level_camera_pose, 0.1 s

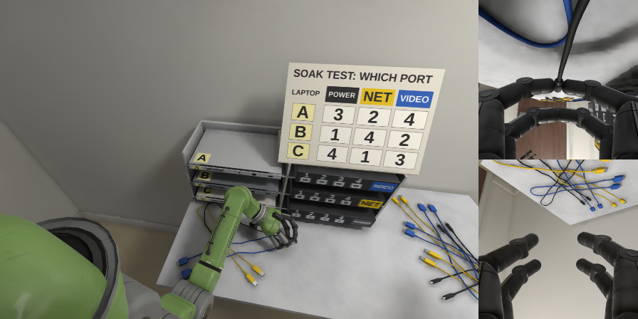R 666 417 121, 53 66 53, -71 0 70, 45, tips 18 -30 146, 18 31 146, -18 31 146, -18 -31 147. L 188 685 364, 76 62 -20, 25 0 97, 6, tips 18 11 130, 18 -11 130, -18 -5 129, -18 6 129. Base. Head 25 41. Camera 1527, 0 66 75, 100 0 0
R666604280553566553429500570045t500500500i500500500m500500500r500500500 L547671341576562480525500597006t500500500i500500500m500500500r500500500 B500500500 E500500

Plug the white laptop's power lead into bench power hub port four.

L548670340576562482523500597000t500496498i500509495m500507496r500493496
